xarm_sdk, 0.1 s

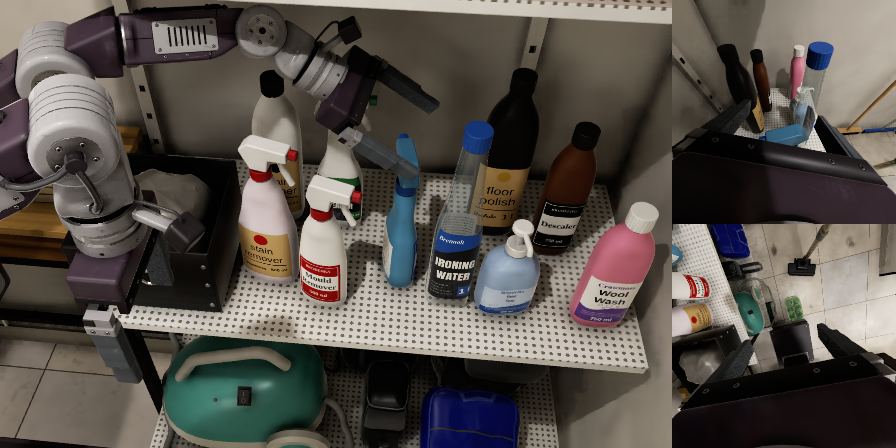R 469 -12 316, 0 0 -100, 0 -100 0, 110. L 751 344 289, 83 -6 -55, -19 -96 -20, 110. Camera 710 -384 913, -7 66 -75, 99 10 0
right.set_servo_cartesian([469.2, -11.7, 316.4, 179.9, 0.1, 0.0])
right.set_gripper_position(850)
left.set_servo_cartesian([751.3, 344.5, 288.9, -160.3, -54.3, -27.7])
left.set_gripper_position(850)

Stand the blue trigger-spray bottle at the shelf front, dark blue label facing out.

right.set_servo_cartesian([469.3, -11.5, 316.4, 180.0, 0.0, 0.0])
left.set_servo_cartesian([751.9, 344.5, 283.7, -160.9, -53.8, -26.7])
